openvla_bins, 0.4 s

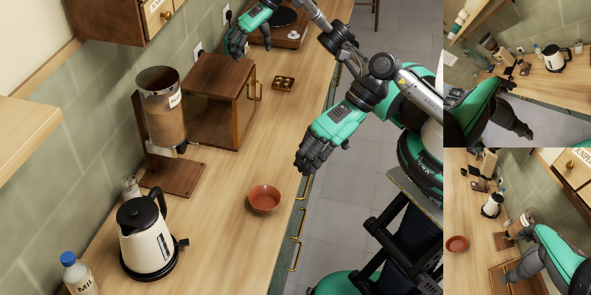R 90 -282 1293, 3 72 69, -90 32 -30, 91, tips 15 -6 124, 21 99 125, 4 101 125, -13 101 122, -28 100 104. L 215 14 937, 5 72 70, 90 -33 28, 96, tips 15 12 123, 21 -106 124, 4 -106 125, -13 -107 122, -28 -104 102. Camera 1181, -5 -71 -70

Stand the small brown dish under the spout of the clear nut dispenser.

135 175 153 112 109 136 150 128 139 128 128 117 128 128 118 128 128 117 128 129 120 130 128 128 128 128 128 128 255 128 128 128 128 128 128 128 128 128 128 128 128 128 128 128
